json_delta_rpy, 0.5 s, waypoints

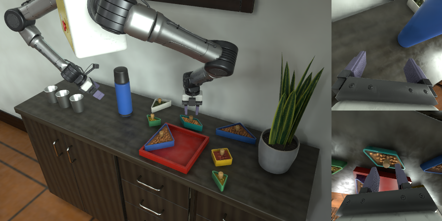R 401 -60 942, -1 0 -100, 87 -49 -1, 40. L 27 278 973, 64 0 -77, 0 -100 0, 94. Base. Camera -176 -1041 1719, 34 75 -56, 91 -42 -2

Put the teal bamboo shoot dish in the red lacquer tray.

{"right": {"position": {"x": -0.7, "y": 0.9, "z": -41.2}, "rotation": {"roll": 0.0, "pitch": 0.0, "yaw": -0.1}}, "left": {"position": {"x": -0.1, "y": -0.1, "z": 0.2}}, "base": {"forward": 0.0, "left": 0.1, "turn_left": 0.0}}
